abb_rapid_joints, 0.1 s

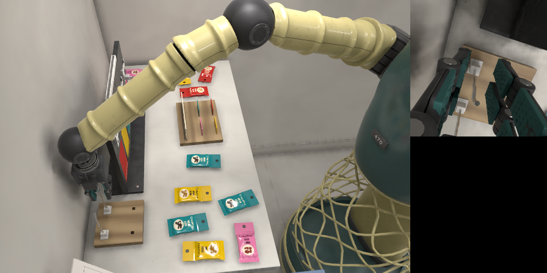R joints 116 -4 5 57 -9 -61 109, 977 -146 117, -2 -9 -100, -99 15 0, 30. Torso joints 604. Base. Camera 836 439 951, -19 -63 -75, -96 28 0
MoveAbsJ [115.7,-4.2,5.1,56.6,-9.0,-60.7,109.4], vmax, fine, tool0;
g_MoveTo 30.0;
Set_torso [603.9];
Set_base [0.0,0.0,0.0];

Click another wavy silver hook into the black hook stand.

MoveAbsJ [113.9,-4.4,4.6,56.8,-8.8,-58.5,109.4], vmax, fine, tool0;
